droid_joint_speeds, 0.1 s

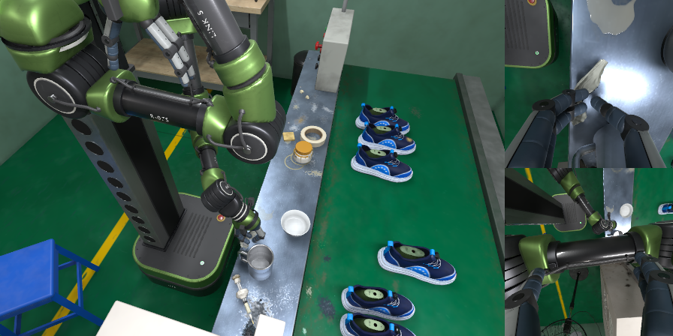R joints -1 77 130 -1 113 0, 262 -218 1399, 0 0 -100, 100 0 0, 126, tips 0 -75 146, 12 74 147, -12 74 147. L joints -58 14 81 -41 -70 -116, 428 -180 768, 12 0 -99, 99 0 12, 3, tips 0 11 145, 12 -9 146, -12 -9 146. Torso joints 606. Camera 573 -612 1680, -19 61 -77, 96 29 -1

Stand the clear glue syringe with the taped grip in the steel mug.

[0.00, 0.00, 0.00, 0.00, 0.00, 0.00, 0.00, 0.000, 0.000, 0.000, 0.000, 0.000, 0.000, 0.000, 0.000, 0.000, 0.05, 0.00, 0.01, 0.02, 0.03, -0.04, 0.96, 0.000, 0.000, 0.000, 0.000, 0.000, 0.000, 0.000, 0.000, 0.000, 0.000]
